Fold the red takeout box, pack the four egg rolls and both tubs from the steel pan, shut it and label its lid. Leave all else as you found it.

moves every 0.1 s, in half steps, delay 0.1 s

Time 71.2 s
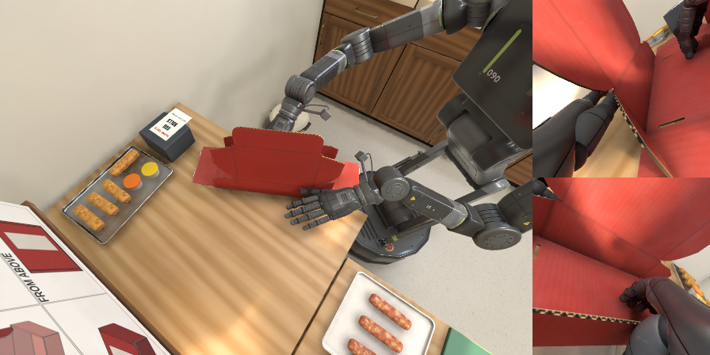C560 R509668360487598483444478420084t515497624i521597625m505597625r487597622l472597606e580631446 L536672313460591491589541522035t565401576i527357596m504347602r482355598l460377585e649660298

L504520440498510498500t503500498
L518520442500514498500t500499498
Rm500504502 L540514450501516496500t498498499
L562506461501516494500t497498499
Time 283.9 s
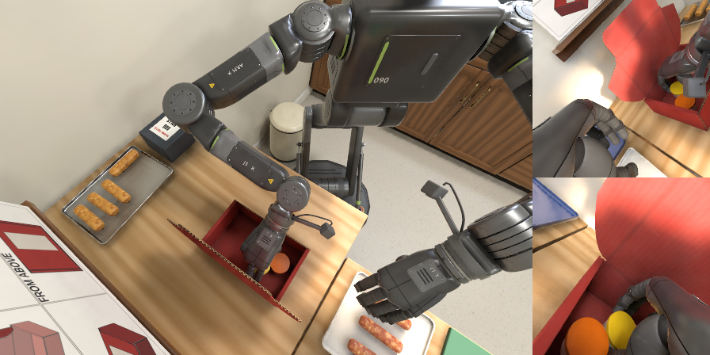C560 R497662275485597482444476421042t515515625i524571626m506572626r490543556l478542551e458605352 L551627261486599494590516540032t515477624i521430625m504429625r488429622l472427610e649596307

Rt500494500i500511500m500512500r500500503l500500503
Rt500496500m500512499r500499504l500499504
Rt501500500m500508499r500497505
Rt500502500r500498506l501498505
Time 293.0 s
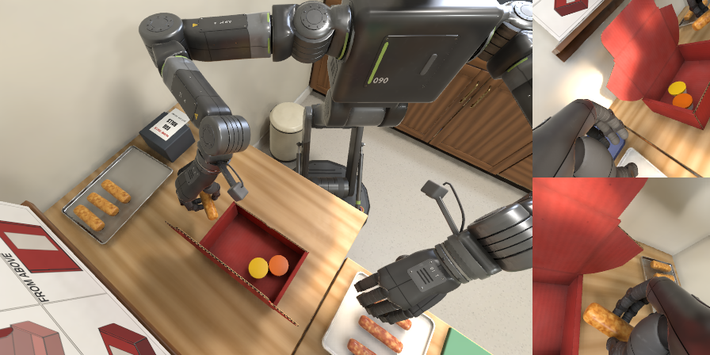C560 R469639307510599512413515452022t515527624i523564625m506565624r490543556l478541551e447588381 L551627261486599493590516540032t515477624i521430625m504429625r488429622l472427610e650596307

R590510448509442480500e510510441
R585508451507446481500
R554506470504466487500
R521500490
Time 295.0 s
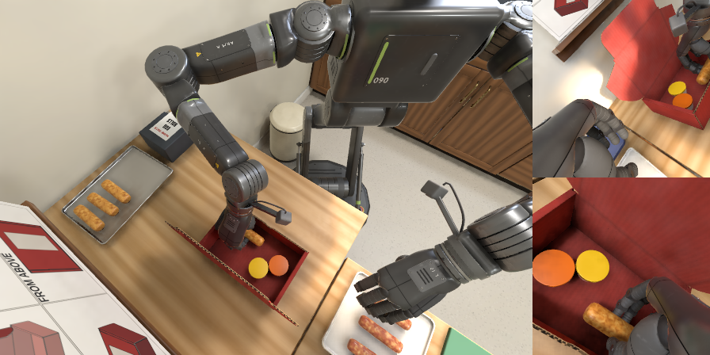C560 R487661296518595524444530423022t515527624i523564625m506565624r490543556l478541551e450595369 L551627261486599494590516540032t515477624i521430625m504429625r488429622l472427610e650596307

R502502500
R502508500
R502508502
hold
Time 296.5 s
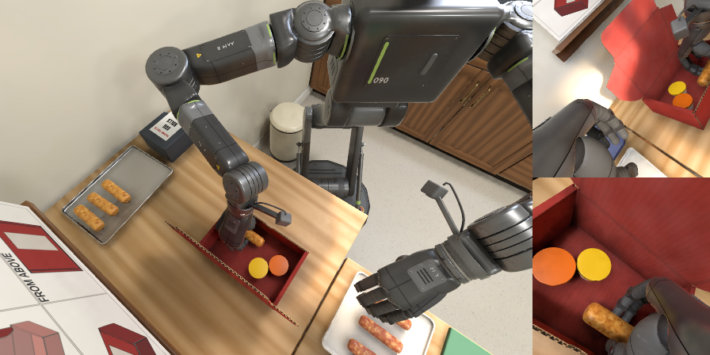C560 R487663296518595524444530423028t515525624i524567625m506568625r490543556l478541551e450596369 L551627261486599494590516540032t515477624i521430625m504429625r488429622l472427610e650596307

Rt500497500
Rt500499500
Ri500502500m500501500r500498504l500500502
Rm500501500r500499504l500499503
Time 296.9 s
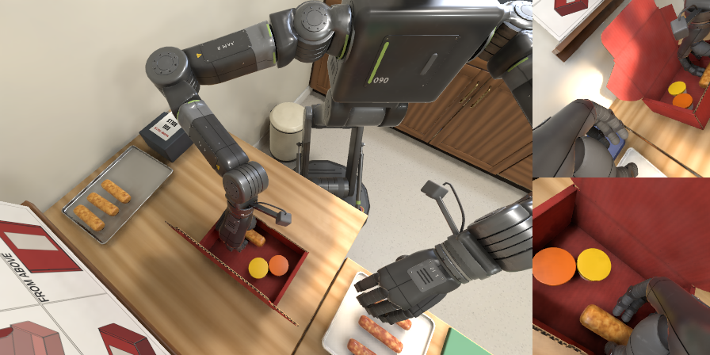C560 R487663296518595524444530423033t514522624i524570625m506570625r490543556l478541551e450596369 L551627261486599494590516540032t515477624i521430625m504429625r488429622l472427610e650596307

Rm500501500r500498507l501498506
Rl500499503
Rr500500504
Rm500501500r500500502l500500502
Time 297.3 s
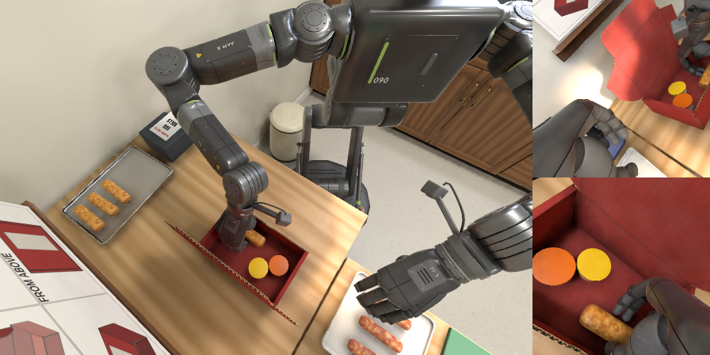C560 R487663296518595524444530423034t514522624i524571625m506571625r490541563l478540556e450596369 L551627261486599494590516540032t515477624i521430625m504429625r488429622l472427610e650596307

R502484502r500500502
R502460500
R502432500l500500502
R500412502r500499501
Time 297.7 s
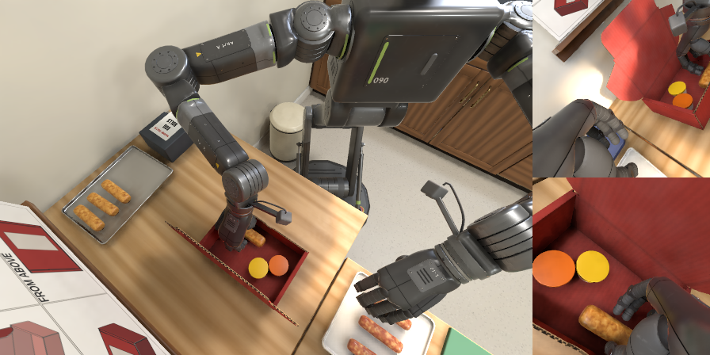C560 R487659296518596524444530423035t515522624i524571625m506572625r490541565l478540558e450595369 L551627261486599494590516540032t515477624i521430625m504429625r488429622l472427610e650596307

R484406511498506502500
R456418528493514507500l501500501
R429442547490522514500l501499501
R409468562487528517500
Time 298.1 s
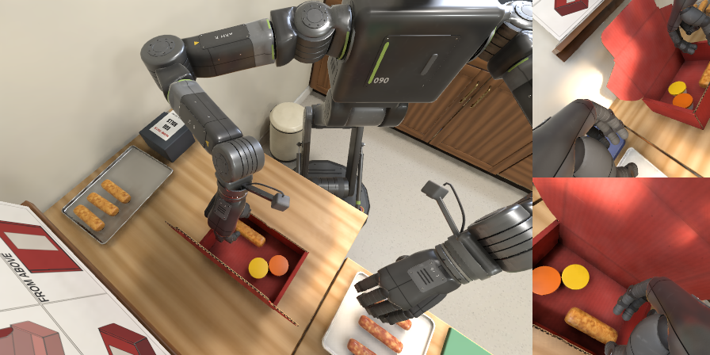C560 R481641299516597519438525426035t515522624i524571625m506572625r490540566l479540559e447588378 L551627261486599494590516540032t515477624i521430625m504429625r488429622l472427610e650596307

R399482570485532519500
R395486573485532519500
R394486567485530519500e508466602
R391488562485524517500e515470599
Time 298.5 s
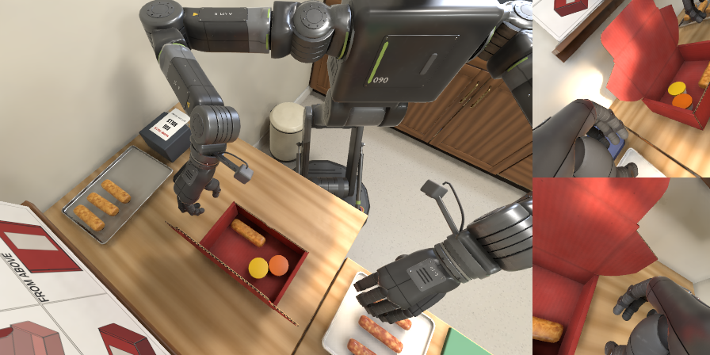C560 R462637311507599508422510438035t515522624i524571625m506572625r490540566l479539560e446582395 L551627261486599493590516540032t515477624i521430625m504429625r488429622l472427610e650596307

R387490552486512515500e520472592
R384492544490500512500e523474575
R380496535492488510500e523476563
R379500529493478507500e519484550
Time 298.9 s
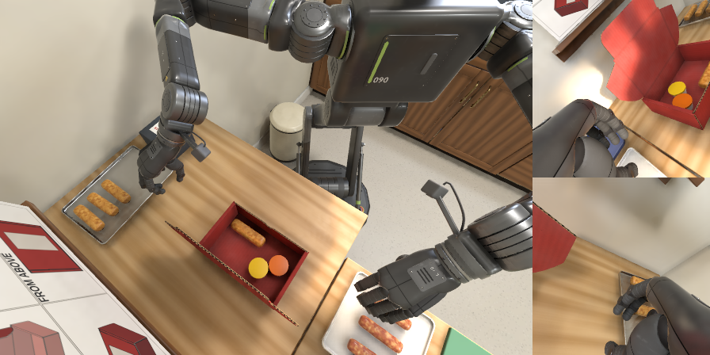C560 R437635322497600498416496446035t515522624i524571625m506572625r490540566l479539560e450576414 L551627261486599493590516540032t515477624i521430625m504429625r488429622l472427610e650596307

R377500525495472507500
R376500521495468505500
R383502518497468505500
R391502515495472505500e493512485
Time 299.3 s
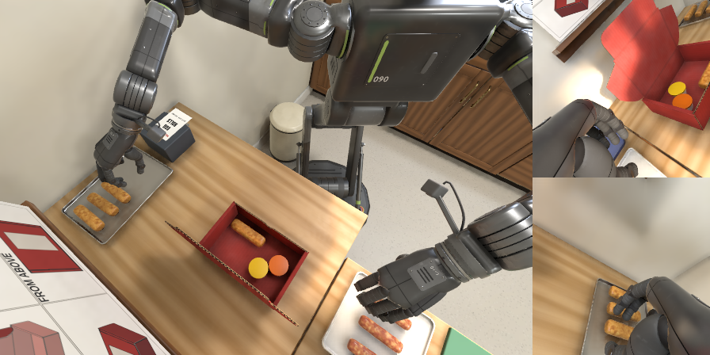C560 R411636327494600494428491431035t515522624i524571625m506572625r490540566l479539560e453572421 L551627261486599493590516540032t515477624i521430625m504429625r488429622l472427610e650596307

R404510510495474505500e488530478
R430536506497482505500
R456554504499488504500
R482540501
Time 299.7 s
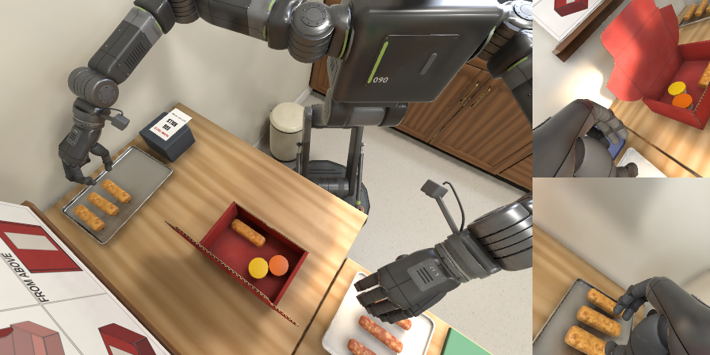C560 R390640330493599490441487420035t515522624i524571625m506572625r490540566l479539560e451577417 L551627261486599493590516540032t515477624i521430625m504429625r488429622l472427610e650596307

hold
hold
R506498499
R504504501t500496500i500504500m500503500
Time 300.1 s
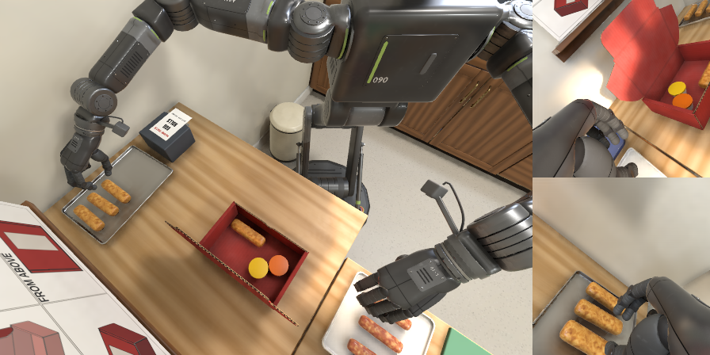C560 R388645330492599489443487419035t515522624i524571625m506572625r490540566l479539560e450579415 L551627261486599493590516540032t515477624i521430625m504429625r488429622l472427610e650596307

R507522503498500500500t500494500i500506500m500505500
R509538505
R511544504498500502500
R511540502498500502500
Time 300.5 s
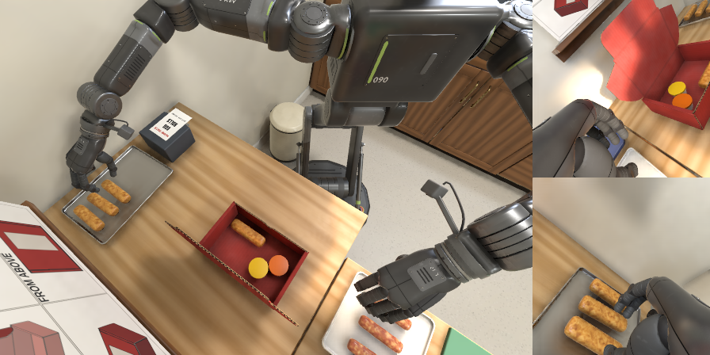C560 R388650331492599488443486419044t514517624i524576625m506576625r490540566l479539560e450579415 L551627261486599493590516540032t515477624i521430625m504429625r488429622l472427610e650596307

R509534503
R504526501
R502512502
R502502500
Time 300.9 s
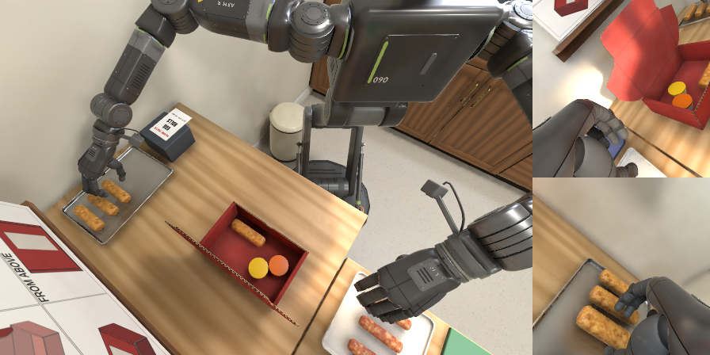C560 R389658331491599488443485419046t514516624i524577625m506577625r490540566l479539560e449580413 L551627261486599493590516540032t515477624i521430625m504429625r488429622l472427610e650596307

hold
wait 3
R504496499
R506496499
hold
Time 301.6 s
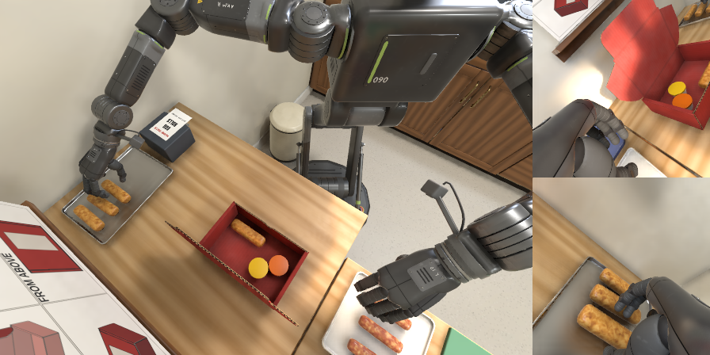C560 R389659331491599488443485419046t514516624i524577625m506577625r490540566l479539560e449580413 L551627261486599493590516540032t515477624i521430625m504429625r488429622l472427610e650596307

hold
R502498500
R502508500
R504516499
R504520499
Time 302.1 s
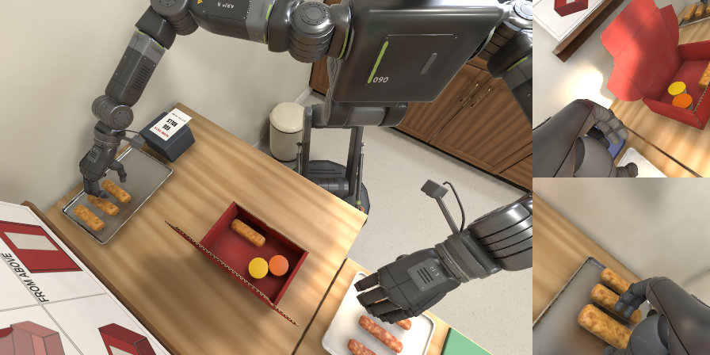C560 R389659331491599488443485419046t514516624i524577625m506577625r490540566l479539560e449581412 L551627261486599493590516540032t515477624i521430625m504429625r488429622l472427610e650596307

R502520502
R502512502
hold
hold
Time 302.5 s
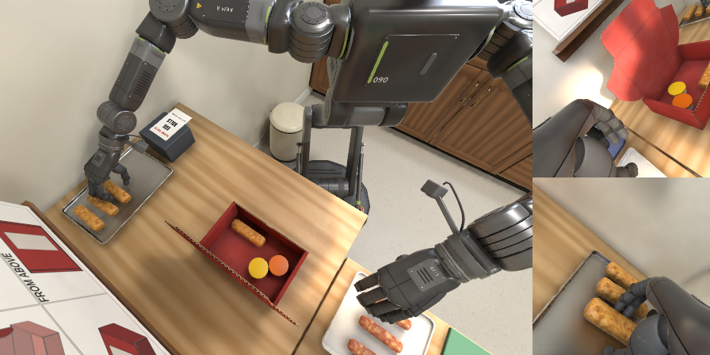C560 R389664331491599488443485419046t514516624i524577625m506577625r490540566l479539560e449582411 L551627261486599493590516540032t515477624i521430625m504429625r488429622l472427610e650596307

hold
Rm501500501
R504498497t501506500i500495500m500496500
R501498496
Rm500495500
R504498501t500504500i500495500m500496500
